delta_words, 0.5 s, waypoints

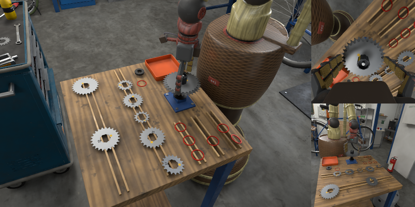R 113 568 679, 0 100 0, -29 0 -96, 132. Base. Camera 668, 2 71 70, 100 -3 0

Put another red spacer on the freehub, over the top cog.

R up 67 near 21 cw 7 close 40
